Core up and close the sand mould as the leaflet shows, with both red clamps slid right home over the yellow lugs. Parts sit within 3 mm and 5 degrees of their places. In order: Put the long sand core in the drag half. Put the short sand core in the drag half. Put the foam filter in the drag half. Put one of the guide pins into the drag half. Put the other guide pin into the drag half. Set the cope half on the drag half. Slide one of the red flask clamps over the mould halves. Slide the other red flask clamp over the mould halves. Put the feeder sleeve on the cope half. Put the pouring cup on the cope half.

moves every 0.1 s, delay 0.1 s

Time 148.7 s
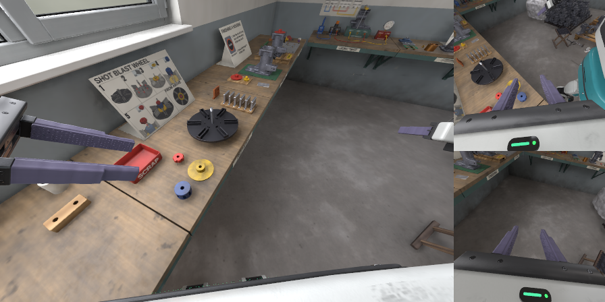C548 R664588352526559576595500468060e639523229 L461552292568564536547500412060e365536219 E494548

B500500558
R499499501 L499500500 B500500565
L499500499500499500500 B500500570
B500500574
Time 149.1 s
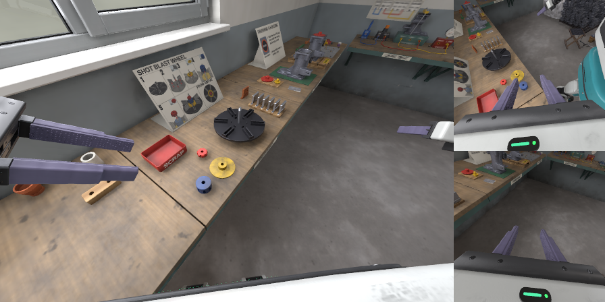C548 R664588352526559576595500468060e640523226 L461552292568564536547500412060e365536222 E494548

R500500500 B500500577
B500499578
B500500577
B500500575
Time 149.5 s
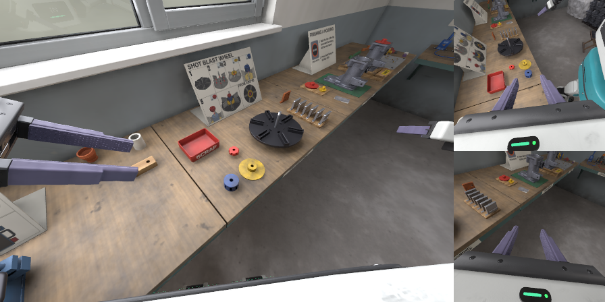C548 R664588352526559576595500468060e640523226 L461552291568564536548500412060e365535222 E494548

B500500571
B500500566
B500500559
B500500551
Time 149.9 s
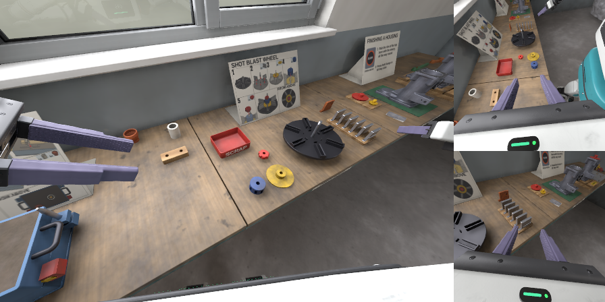C548 R664588352526559576595500467060e640523227 L461552291568564536548500412060e365535221 E494548

R500500499 B500500541
R501500499 B500500531
R501500499 L501500501 B500500521
R501500499 L501500501500501500500 B500500511
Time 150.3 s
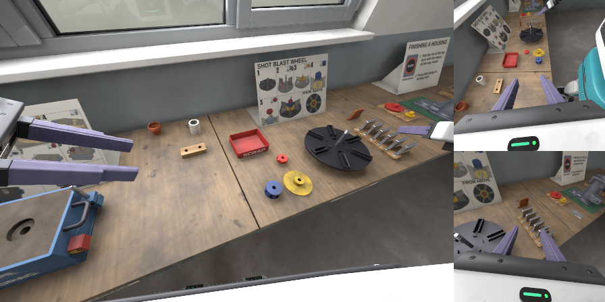C548 R664588352526559576595500467060e640523229 L461552292568564536548500412060e365535219 E494548

R501500499
hold
hold
hold
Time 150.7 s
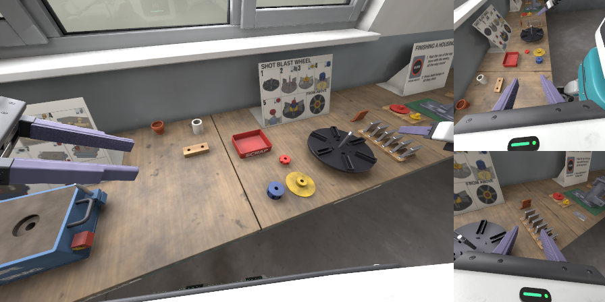C548 R664588352526559576595500468060e639523229 L461552292568564536547500412060e365536219 E494548

hold
E512499
E538497
E571494
E600491
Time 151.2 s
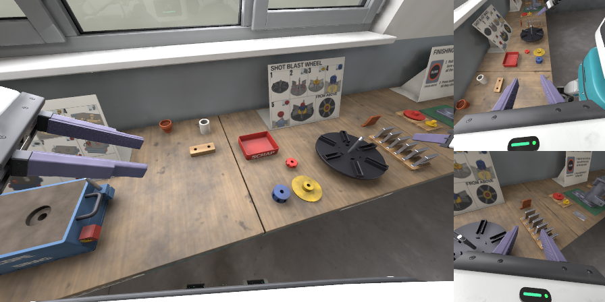C548 R674588337533559574591500459060e639523217 L467552295571564530539500408060e365536231 E499548

E615490
E613490
E593492
E559495
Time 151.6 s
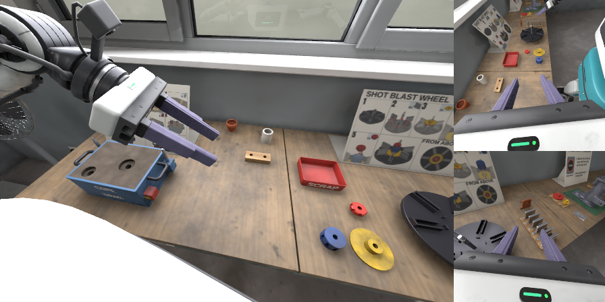C545 R704589246563559551563500422060e617524156 L500553304576564494492500400060e380537293 E526546

hold
hold
hold
hold
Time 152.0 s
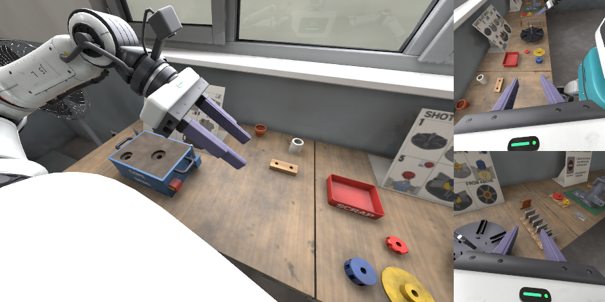C545 R704589216570559541550500414060e605524140 L511553303575564483478500403060e390537310 E535545

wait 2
L509506510500498500514
L518513520500496500500
L526519530500494500500
L531522536500492500500
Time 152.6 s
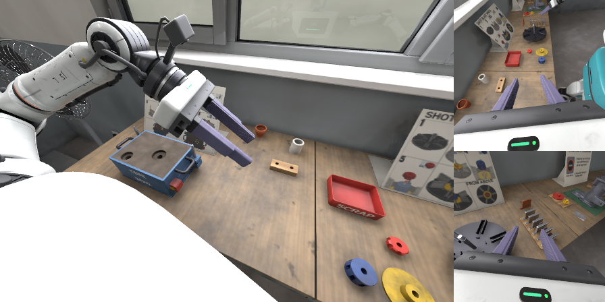C545 R704589215570559541550500414060e605524139 L515556307575564484480500402060e395543315 E535545

L534524538500491500500
L534524539501491500500
L534524540501491500500
L533524540501491500500
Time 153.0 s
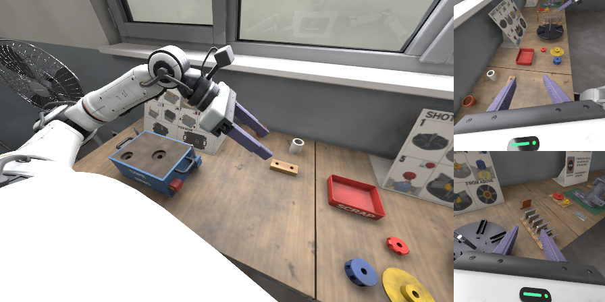C545 R704589215570559541550500414060e605524139 L529566323577564493492499400074e410555324 E535545

L533524539501491500500
L533524539500491500500
L534524539500491500500
L534523540501491500500
